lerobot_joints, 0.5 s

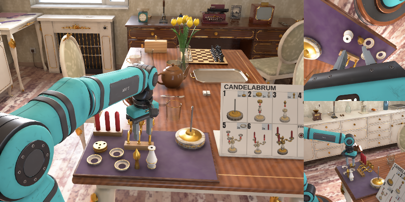R joints 42 -17 121 1 77 -61, 366 -272 155, 0 1 -100, -32 95 1, 46. Camera -440 -2 730, 83 -31 -46, -35 -94 0
{"j1.pos": 42.1, "j2.pos": -17.4, "j3.pos": 120.7, "j4.pos": 0.8, "j5.pos": 77.0, "j6.pos": -61.0, "grip.pos": 42}

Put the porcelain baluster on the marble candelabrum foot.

{"j1.pos": 46.8, "j2.pos": -16.7, "j3.pos": 122.9, "j4.pos": 0.1, "j5.pos": 73.7, "j6.pos": -66.6, "grip.pos": 42}
